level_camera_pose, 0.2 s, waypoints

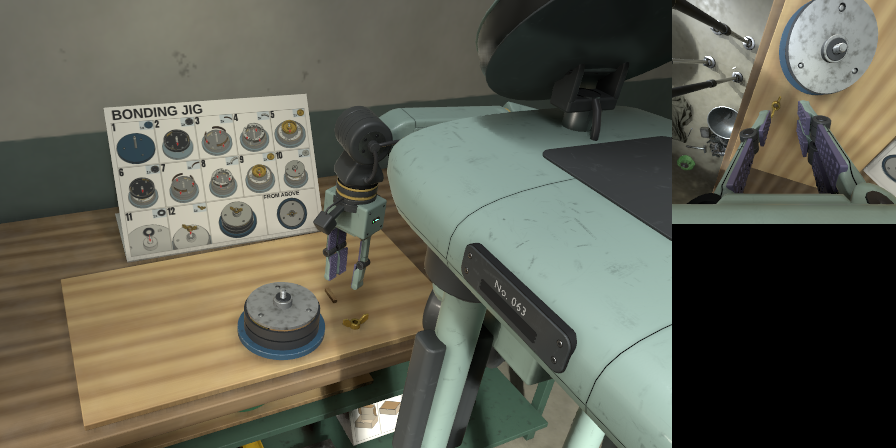R 67 594 823, 0 100 0, -76 0 65, 34. Base. Camera 726, 4 52 85, 100 -8 0
R517649456500600500424500565034 B500500500

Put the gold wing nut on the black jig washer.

R519649456500600500435500576034
